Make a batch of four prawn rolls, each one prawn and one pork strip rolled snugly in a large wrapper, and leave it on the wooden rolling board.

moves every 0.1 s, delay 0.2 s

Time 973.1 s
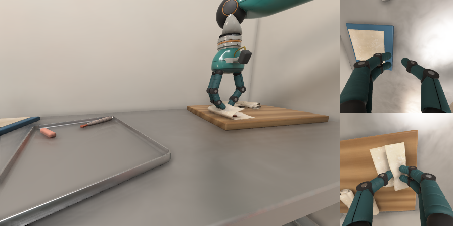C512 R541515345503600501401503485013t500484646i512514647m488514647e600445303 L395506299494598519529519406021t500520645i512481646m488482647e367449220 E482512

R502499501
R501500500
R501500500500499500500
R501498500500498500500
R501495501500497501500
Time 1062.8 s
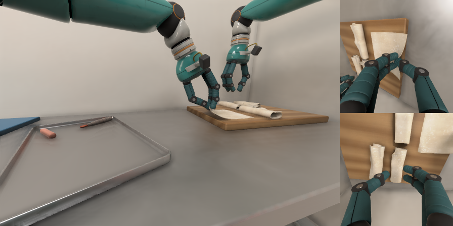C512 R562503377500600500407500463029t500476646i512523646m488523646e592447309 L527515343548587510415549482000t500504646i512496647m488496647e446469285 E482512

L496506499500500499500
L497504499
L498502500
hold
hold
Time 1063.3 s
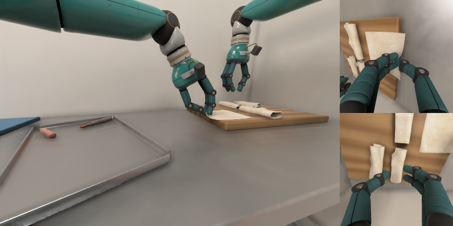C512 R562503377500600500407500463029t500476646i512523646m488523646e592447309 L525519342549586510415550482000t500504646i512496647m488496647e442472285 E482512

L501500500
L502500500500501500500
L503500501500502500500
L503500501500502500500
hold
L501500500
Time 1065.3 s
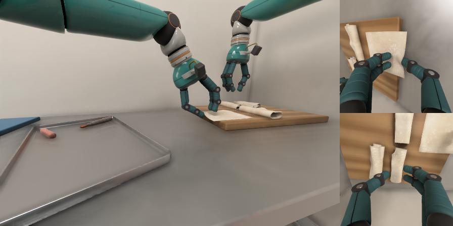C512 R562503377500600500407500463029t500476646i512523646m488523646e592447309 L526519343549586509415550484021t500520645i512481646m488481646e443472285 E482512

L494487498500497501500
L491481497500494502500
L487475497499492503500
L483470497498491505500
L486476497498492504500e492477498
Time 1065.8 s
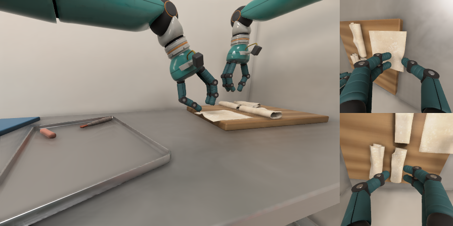C512 R562503377500600500407500463029t500476646i512523646m488523646e592447309 L522511342547587512415549478021t500520645i512481646m488481646e438466285 E482512

L493489498499496502500
hold
hold
hold
Rt500503499i500497500m500497500 L496499498500497500500
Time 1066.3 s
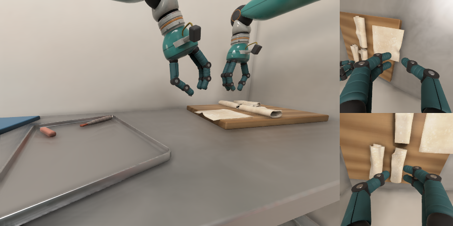C512 R562503377500600500407500463029t500476646i512523646m488523646e592446309 L517502341542590515415544470021t500520645i512481646m488481646e436459285 E482512

Rt500505498 L490497496500493501500
Rt500502500m500498500 L484495493500489501500
Rt500505499i500497499m500497499 L481494490500486501500
Rt500498501i500501500m500501500 L478493489499485501500
R499500499t500499501i500500501m500500501 L475491489499485501500
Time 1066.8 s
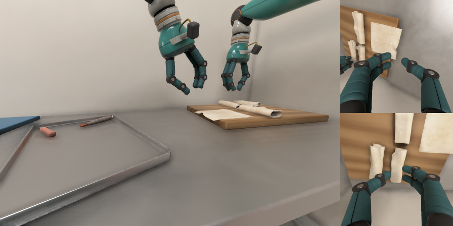C512 R562503377500600500407500463023t500479645i512520646m488520646e592447309 L512501339538590520420543459021t500520645i512481646m488481646e428456283 E482512

R493499495500504500500t500498501i500501501m500501501 L473491489499485501500
R486498490500508500500 L473491489498485501500
R478497484500512500500 L471492489498485502500e479486489
R472496480500516500500 L470493488498485502500
R470496478500517500500 L468495485498485501500
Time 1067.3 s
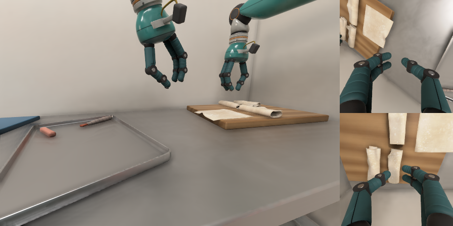C512 R558502374500600500404500471024t500479646i512520647m488520647e593445308 L498496333529591528434541437021t500520645i512481646m488481646e415450278 E482512

R470497478500517501500 L465499484498485501500
R470495480500518501500 L463498485498486501500
R469496480499518500500 L462497484497486502500e475490481
R468498481499518500500e489492502 L462499484497487502500
R469499482500518500500 L461501483498488501500
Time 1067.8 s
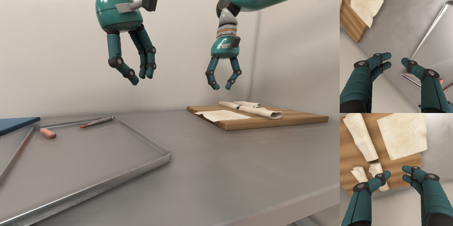C512 R541501362500600500400500504024t500479646i512520647m488520647e591443308 L478495325519593532454537419021t500520645i512481647m488481646e401446269 E482512

R469499484500517500500 L462501482498489501500
R469499485500517501500 L462499482497489501500
R469500484500518501500 L462498483497489501500
R468500482499518500500e482492504 L462496484498490501500e479495473
R469500481499518500500 L461497484497490501500
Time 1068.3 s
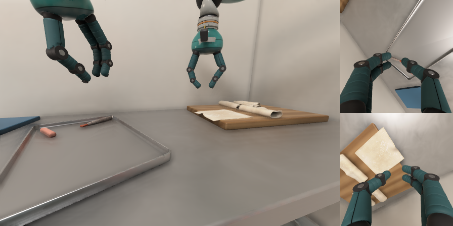C512 R525500354500600500406500533024t500479646i512520647m488520647e586439309 L458494316510594532472533410021t500520645i512481646m488481646e389445258 E482512

R470499481500518500500 L460499484497490500500
R471501482500518500500 L460500485497490500500
R471502484500517501500 L460499485497490501500
R471502484500517501500e479493502 L462501483497490501500
R470502483500518500500 L463502481498489500500
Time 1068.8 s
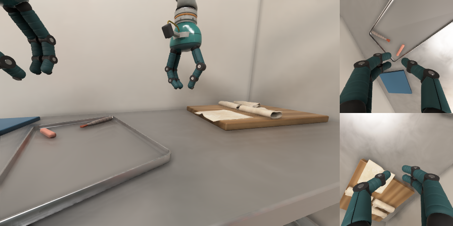C512 R507500343500600500425500566024t500479646i512520647m488520647e573436312 L434493306503596528491529405021t500520645i512481646m488481646e375445239 E482512

R470502483500518500500 L462501480498489500500
R469503484500517500500 L462500480497490500500
R469504486500517500500 L463500480497490500500
R469504488500518501500e472496499 L464502479497489500500
R469503488500518501500 L464502479497490500500e496499467
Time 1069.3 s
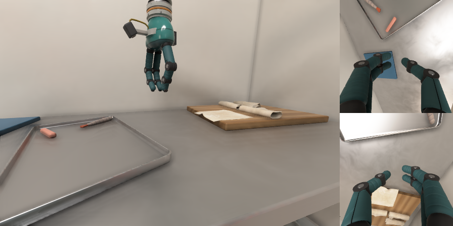C512 R490502334500600500451500587024t500479646i512520647m488520647e559434313 L413494295498597524511524404021t500520645i512481646m488481646e368446221 E482512

R468502486500518500500 L464500479498490500500
R466503486500518500500 L464499478498490500500
R464504487500517501500e466498495 L466501478497491499500
R463506487500517501500 L472502483498492499500
R463506487500517500500 L480502488498494500500
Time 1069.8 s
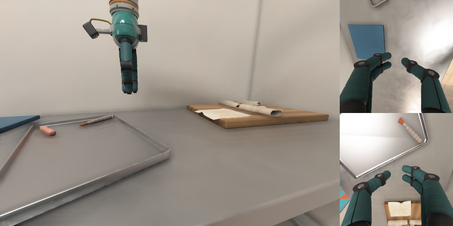C511 R472499331500600500483500599024t500479646i512520647m488520647e542427315 L393489287494598519530520407021t500520645i512481646m488481646e367441206 E482512

R465509487500517500500 L489501494
R466510488500517500500e466505489
R467511488500517500500
R467511488500517501500
R471513489500518501500
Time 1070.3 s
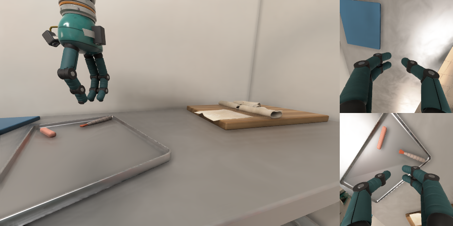C512 R452508320501600500516500599024t500479646i512520647m488520647e522435306 L385495279494599516536517408021t500520645i512481646m488481646e367446199 E482512

R476515491500517500500
R482514494501513500500
R488512496501510501500
R494507498
R499502500500501500500
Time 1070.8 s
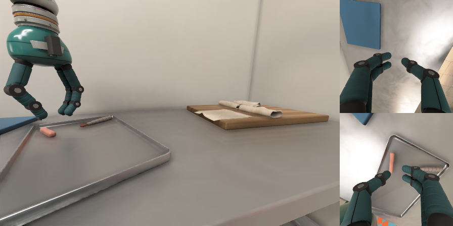C512 R438515315500600500545500590024t500479646i512520647m488520647e510441301 L385495279494598516536517408021t500520645i512481647m488481646e367446199 E482512

hold
R500500500
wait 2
R500501499500502500500
R500503499500503500500
R500505499500504500500e499498498
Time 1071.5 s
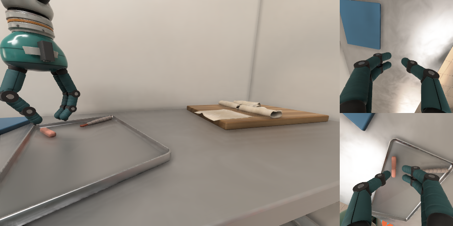C512 R437516315500600500547500588024t500479646i512520647m488520647e509442301 L385495279494598516536517408021t500520645i512481646m488481646e367446199 E482512

R501506499500505500500
R501506499500505500500
R502507499500504500500
R501506500
R500505500500501500500
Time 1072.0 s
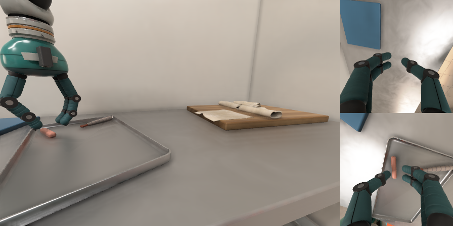C512 R438519314500600500555500584024t500479646i512520647m488520647e509442301 L385495279494598516536517408021t500520645i512481646m488481646e367446199 E482512

R500506500
R500505500500501500500
R500504500
R500504499
hold
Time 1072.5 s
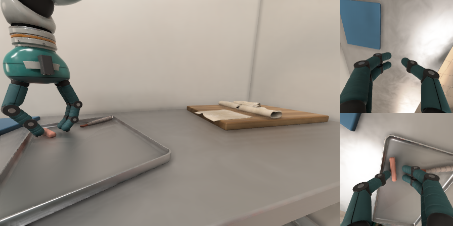C512 R438522314500600500557500582024t500479646i512520647m488520647e509443301 L385495279494598516536517408021t500520645i512481646m488481646e367446199 E482512

hold
Rt500504500i500495500m500495500
R500501499t500505500
R499502498t500505500i500495500m500495500
R498502498t500505500i500494500m500495500
Rt500505500i500495500m500495500
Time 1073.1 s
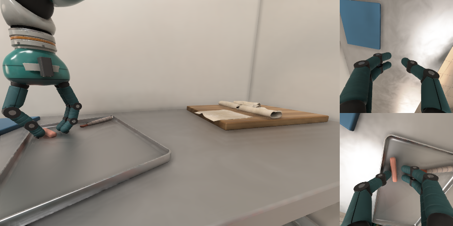C512 R438523314500600500557500582017t500482646i512517647m488517647e508443301 L385495279494598516536517408021t500520645i512481646m488481646e367446199 E482512

R500502499t500505500i500495500m500495500
Rt500503500i500494500m500495500 L500500500
Rt500502499i500498499m500498499
Rt500505497i500496498m500496498
hold
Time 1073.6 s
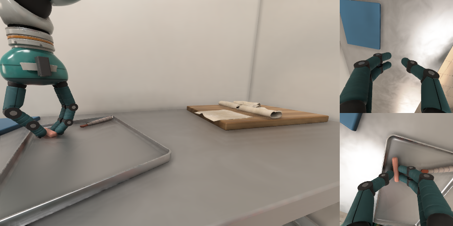C512 R437522313500600500557500582009t500486646i512512647m488512647e508443301 L385495279494598516536517408021t500520645i512481647m488481646e367446199 E482512

Rt500507498i500496499m500496499
Ri500496499m500496499
R500500500
R501495500
R502488500
R506478502500501500500
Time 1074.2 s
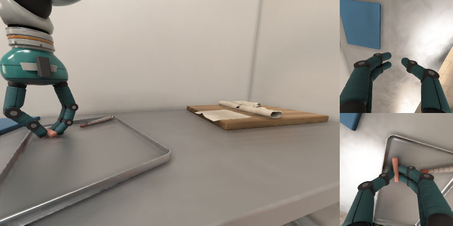C512 R438522313500600500557500583008t500487646i512512647m488513647e509443301 L385495279494598516536517408021t500520645i512481646m488481646e367446199 E482512

R512473505500503500500
R519476509500504500500e520480504
R523482510500505500500
R516491506
hold
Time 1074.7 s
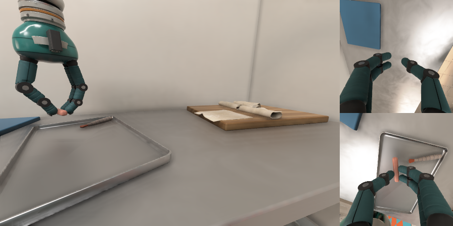C512 R444511316500600501560500580008t500487646i512512647m488513647e515436302 L385495279494598516536518408021t500520645i512481646m488481646e367446198 E482512

R500499500
hold
R500500500
hold
R507499503499502500500
R519497507499505500500
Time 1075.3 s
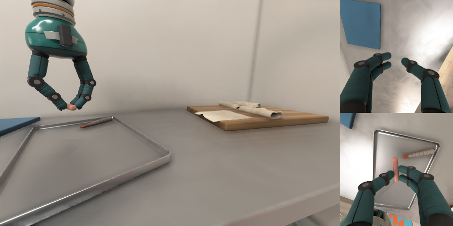C512 R447510317500600500562500579008t500487646i512512647m488513647e519434303 L385495279494598516536517408021t500520645i512481646m488481646e367446198 E482512

R528496511500506500500
R531496512500506500500e527488505
R531497512500507500500
R531496512500507500500
R532496512500506500500
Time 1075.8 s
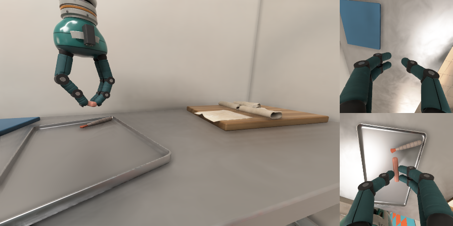C512 R459508321499600500569501572008t500487646i512512647m488513647e532429306 L385495279494598516536517408021t500520645i512481647m488481646e367447198 E482512

R532497511500507499500
R532498510500507499500
R531500510500507500500e526494500
R531501510500507500500
R532501509500507499500
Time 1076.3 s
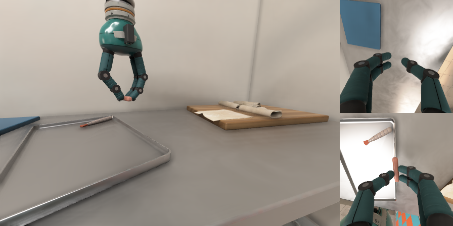C512 R477506328499600500578500563008t500487646i512512647m488513647e548425308 L385495279494598516536517408021t500520645i512481646m488481646e367446198 E482512

R532500509500507500500
R531501508500507500500
R531501507500507499500e525497497
R533502507499507499500
R533503507499507500500e531508499
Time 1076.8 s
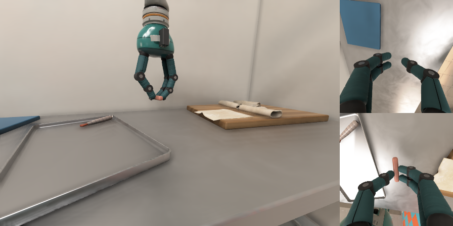C512 R495506332499600500586500551008t500487646i512512647m488513647e563424308 L385494279494598516536517408021t500520645i512481646m488481646e367446198 E482512

R534506507500507500500
R533505508500507499500
R532504509500507499500
R531507509500507500500
R530508509500506500500
